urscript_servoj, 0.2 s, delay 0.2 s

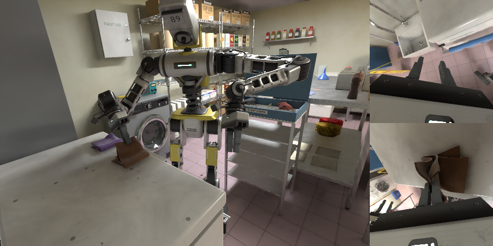R joints 19 32 -13 112 60 -93 57, 436 -177 936, 23 48 -85, -37 -76 -53, 6. L joints 76 67 -92 121 51 -65 3, 460 262 954, 49 -1 -87, -76 -49 -43, 40. Torso joints 467. Base. Camera 1042 289 1266, -89 -30 -34, -29 95 -6
servoj([0.3240, 0.5587, -0.2243, 1.9603, 1.0397, -1.6249, 0.9917]) # right
rq_move(242) # right
servoj([1.3237, 1.1639, -1.5986, 2.1199, 0.8901, -1.1350, 0.0531]) # left
rq_move(163) # left
set_torso([0.467])
set_base([0.000, 0.000, 0.0000])

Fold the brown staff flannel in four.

servoj([0.3126, 0.5614, -0.2163, 1.9629, 1.0436, -1.6153, 0.9836]) # right
rq_move(243) # right
set_base([0.000, 0.000, -0.0004])
